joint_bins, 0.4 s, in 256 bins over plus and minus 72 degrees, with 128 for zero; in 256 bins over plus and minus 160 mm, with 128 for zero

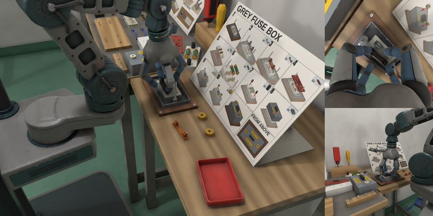R joints 17 -23 -30 142 4 62 103, 424 -42 60, 11 -2 -99, -19 -98 0, 60, tips 0 -40 157, 34 0 156, 0 40 157, -34 0 156. Torso joints 455. Base. Camera 29 -737 633, 37 66 -65, 87 -49 0

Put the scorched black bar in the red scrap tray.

128 128 127 126 129 131 128 73 128 128 128 128 128 128 128 128 128 128 128 128 128 128 128 128
